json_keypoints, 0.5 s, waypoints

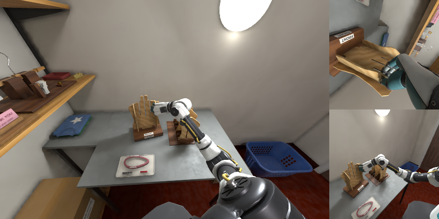R 596 -333 245, 87 -21 -46, 17 98 -11, 1, tips 15 39 125, 21 56 125, 3 55 125, -13 53 121, -27 51 110. Base. Head -33 36. Camera 79 -52 696, 66 -44 -61, -54 -84 1
{"arm": {"points": [491.8, -308.0, 299.6, 593.8, -342.8, 245.9, 597.4, -322.4, 243.5], "thumb": [15.3, 39.5, 124.7], "index": [21.0, 56.0, 125.4], "middle": [3.2, 54.8, 124.9], "ring": [-12.5, 53.1, 120.5], "little": [-27.1, 51.4, 109.6]}, "base": [0.0, 0.0, 0.000], "head": [-0.575, 0.629]}

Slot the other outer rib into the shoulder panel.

{"arm": {"points": [491.0, -307.3, 297.8, 591.0, -353.4, 245.3, 598.6, -310.3, 240.3], "thumb": [15.4, 26.1, 124.0], "index": [21.2, 68.5, 124.7], "middle": [3.0, 66.2, 125.0], "ring": [-12.6, 64.5, 121.2], "little": [-27.0, 66.5, 109.6]}, "base": [-0.1, 0.0, 0.000]}
